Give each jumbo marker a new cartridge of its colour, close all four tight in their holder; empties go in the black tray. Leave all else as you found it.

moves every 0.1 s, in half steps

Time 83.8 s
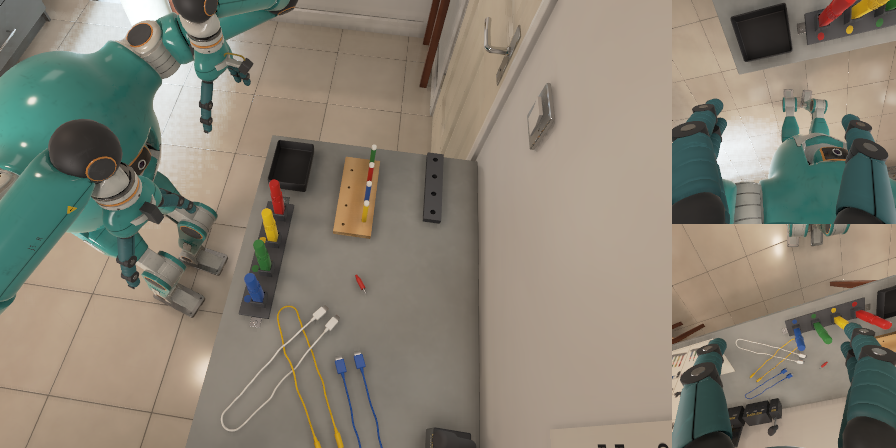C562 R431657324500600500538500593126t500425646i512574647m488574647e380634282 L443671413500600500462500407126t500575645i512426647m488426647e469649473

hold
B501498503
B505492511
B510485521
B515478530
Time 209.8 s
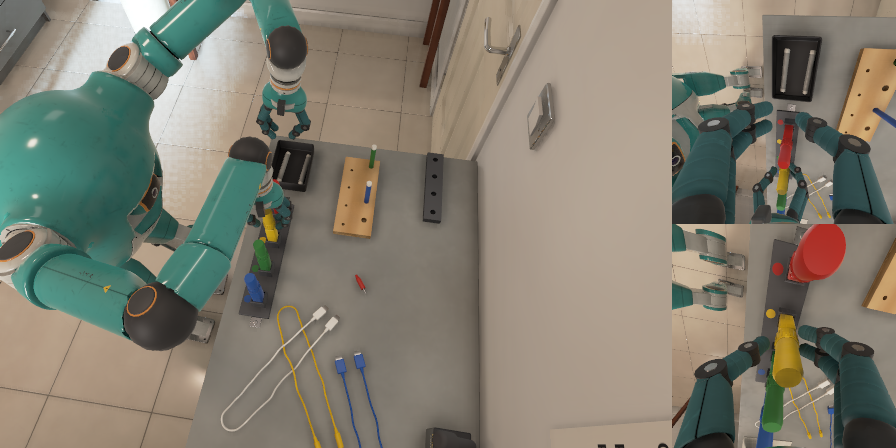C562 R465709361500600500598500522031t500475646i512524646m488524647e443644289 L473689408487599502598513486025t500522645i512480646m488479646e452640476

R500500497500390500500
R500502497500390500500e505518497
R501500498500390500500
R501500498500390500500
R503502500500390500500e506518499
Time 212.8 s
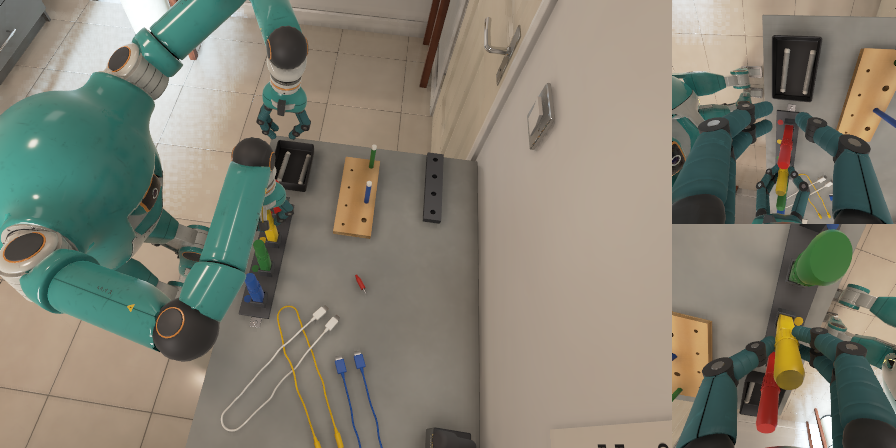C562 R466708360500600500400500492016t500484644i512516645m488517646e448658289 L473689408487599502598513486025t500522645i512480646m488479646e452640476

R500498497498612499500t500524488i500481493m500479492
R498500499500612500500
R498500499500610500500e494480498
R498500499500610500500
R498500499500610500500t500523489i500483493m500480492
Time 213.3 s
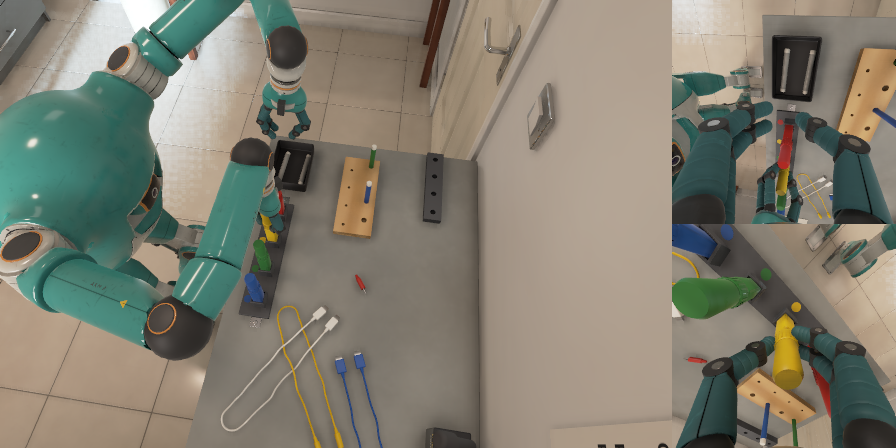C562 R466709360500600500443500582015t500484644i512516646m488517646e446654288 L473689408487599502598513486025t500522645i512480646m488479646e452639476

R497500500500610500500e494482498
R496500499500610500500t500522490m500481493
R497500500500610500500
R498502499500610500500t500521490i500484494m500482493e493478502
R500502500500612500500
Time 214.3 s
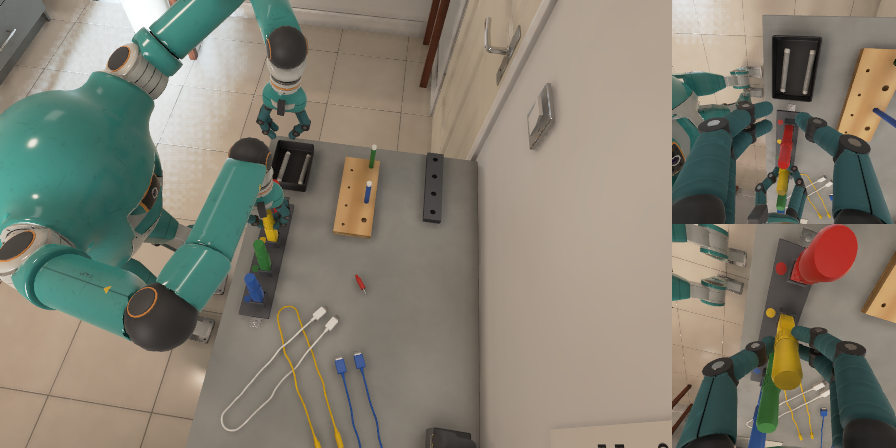C562 R465709361500600500598500519016t500484645i512516646m488517646e443644289 L473689408487599502598513486025t500522645i512480646m488479646e452639476

R500500503500610500500e492474509
R500500503500610500500
R500500503500610500500
R502502501500610500500
R502500501500610500500e491476508
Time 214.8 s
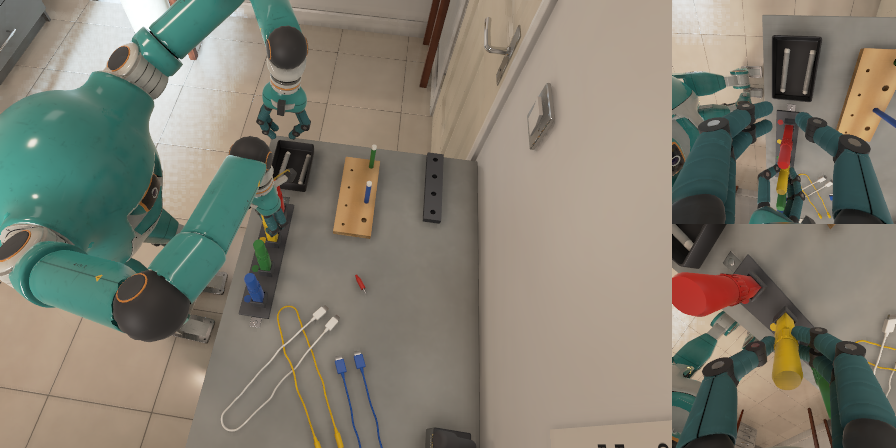C562 R466709361500600500558500418016t500484645i512516646m488517646e442639291 L473689408487599502598513486025t500522645i512480646m488479646e452639476

R500500500500604500500t500519491i500486495m500484494
R500500500500564500500
R500500500502522501500
hold
R500500500500500500500
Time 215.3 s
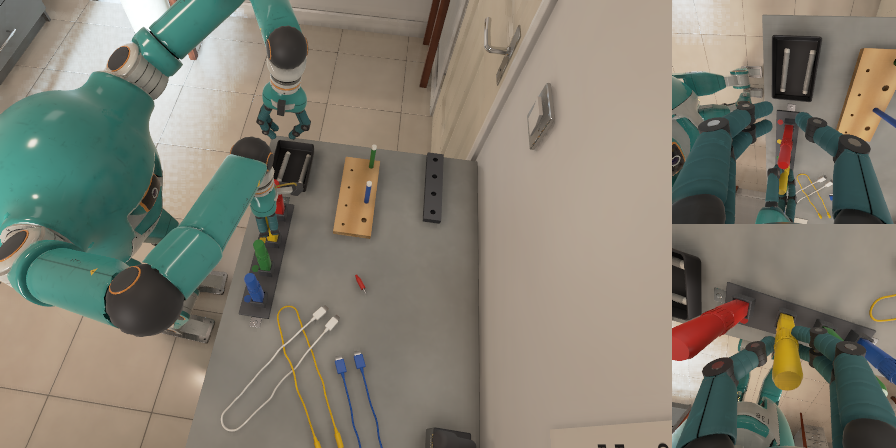C562 R466709361500600500522500402016t500484645i512516646m488517646e441636292 L473689408487599502598513486025t500522645i512480646m488479646e452639476

Rt500515493i500489496m500487495
R500498500500498500500t500505498i500496499m500496499
R500498500500488500500t500499500i500501500m500501500
R500500500500454500500t500498500i500502500m500502500e503506497
R498500499500418500500t500497500i500503500m500503500
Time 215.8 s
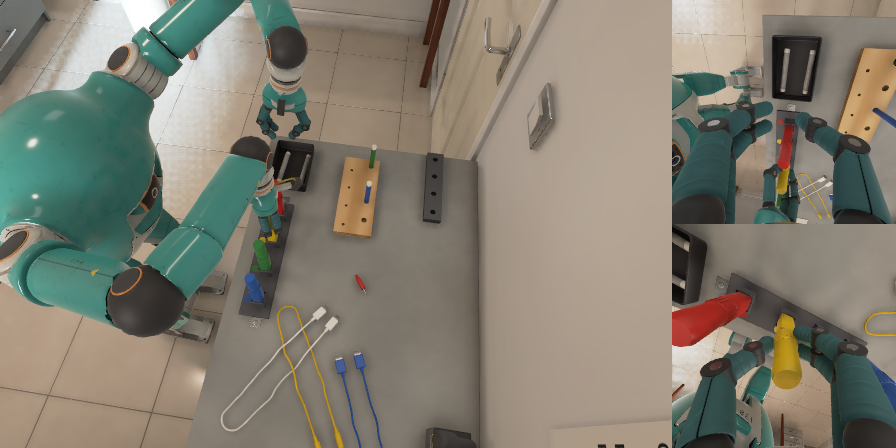C562 R466709361500600500545500410021t500481645i512519646m488519646e441636292 L473689408487599502598513486025t500522645i512480646m488479646e452639476

R497500500500400500500t500497500i500504500m500504500
R498500499500392500500t500497500e508522493
R498500499500390500500
R498500499500390500500t500498500
R498500499500390500500t500498500i500501500m500501500e507518495
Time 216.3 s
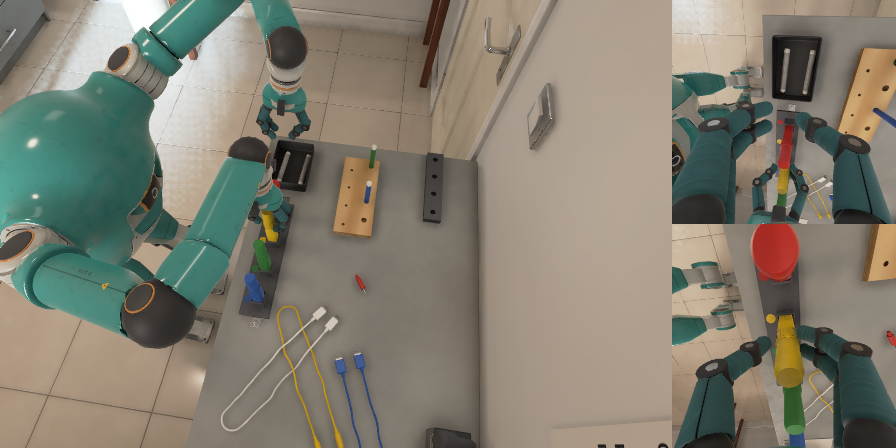C562 R465709361500600500600500491028t500477645i512522646m488522646e443643290 L473689408487599502598513486025t500522645i512480646m488479646e452639476

R500500497500390500500i500501500
R501500498500390500500
R501502498500390500500i500501500e507522498
R501502498500390500500
R500500497500390500500e506518499
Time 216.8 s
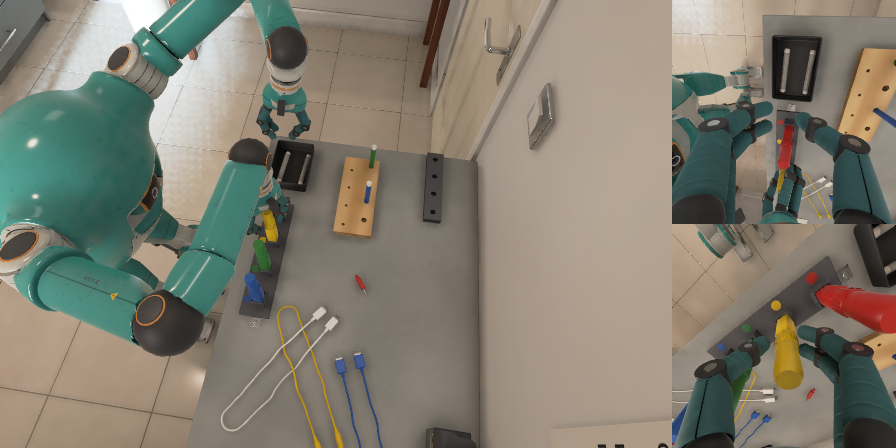C562 R465709360500600500558500582030t500476645i512523646m488523647e445648288 L473689408487599502598513486025t500522645i512480646m488479646e452639476

R501500498500390500500
R501500498500390500500e504514498
R503500500498390499500
R503498500500390500500
R503500500499390502500e506518502
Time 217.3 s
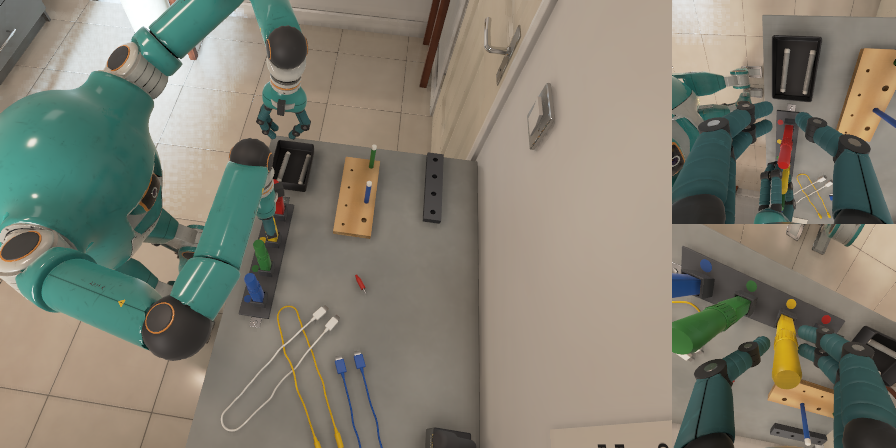C562 R466709360500600500459500591030t500476645i512523646m488523647e446653288 L473689408487599502598513486025t500522645i512480646m488479646e452639476

R504500501500390500500
R502500501500388500500e504514501
R500500503500390500500
R500500503500390500500
R502502501500390500500e503512500
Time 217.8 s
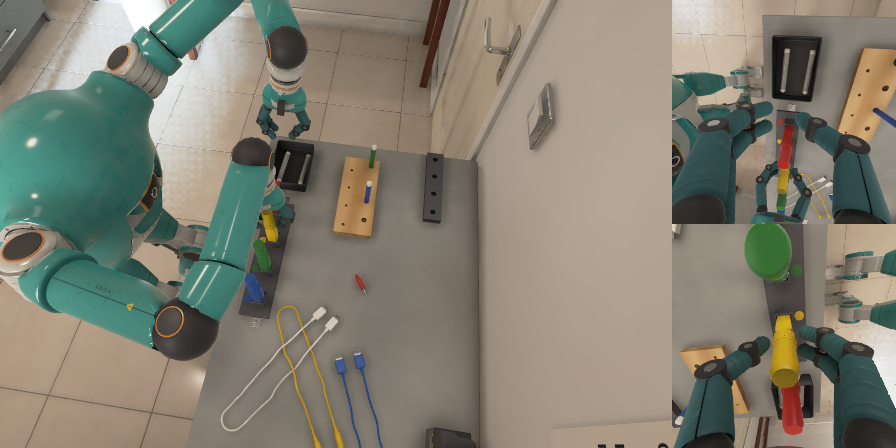C562 R466709361500600500402500520030t500476645i512523646m488523647e448658289 L473689408487599502598513486025t500522645i512480646m488479646e452639476

R502500501500390500500
R499500502500390500500
R499502502500390500500
R499502502500398500500e503508503
R499500502501436498500
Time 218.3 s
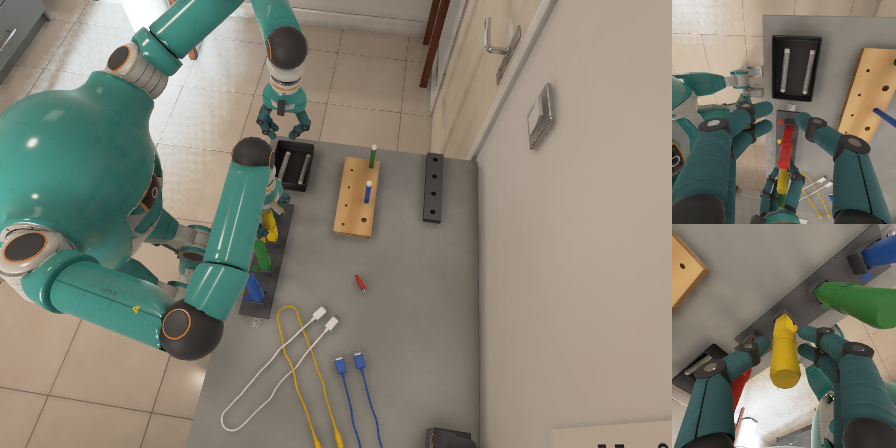C562 R466709361500600500436500423030t500476645i512523646m488523647e449661289 L473689408487599502598513486025t500522645i512480646m488479646e452639476

R500498500501476498500
R500498500500496500500
hold
Rt500504500i500497500m500496500
Ri500496500m500495500
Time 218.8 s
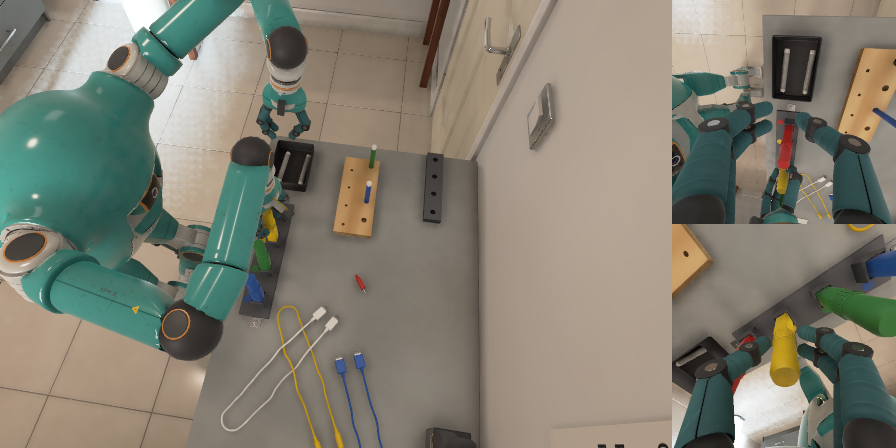C562 R466709361500600500439500421027t500478645i512522646m488521647e448661289 L473689408487599502598513486025t500522645i512480646m488479646e452639476

R500500500500502500500t500504500
R500502500500506500500t500504500i500496500m500495500
R502502501500516500500t500504500i500496500
R503500500500546500500t500501500i500499500m500499500
R501500498500576500500t500511496i500493498m500492497
